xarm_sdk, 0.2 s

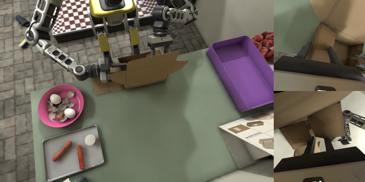R 447 -54 874, 12 99 -7, -98 13 13, 29. L 447 127 877, 60 -9 -79, 6 -98 16, 60. Base. Camera 793 -127 1498, -32 14 -94, 29 96 4
right.set_servo_cartesian([447.0, -54.2, 874.5, 116.5, 81.5, -160.6])
right.set_gripper_position(226)
left.set_servo_cartesian([447.2, 126.8, 877.4, 168.4, -36.1, 10.4])
left.set_gripper_position(464)
base.move(0.0, 0.0, 0.0)

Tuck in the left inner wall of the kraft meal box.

right.set_servo_cartesian([447.0, -55.7, 864.5, 120.7, 80.9, -156.5])
right.set_gripper_position(236)
left.set_servo_cartesian([447.8, 126.3, 873.8, 169.1, -35.5, 9.6])
left.set_gripper_position(465)
base.move(-0.1, 0.0, 0.0)
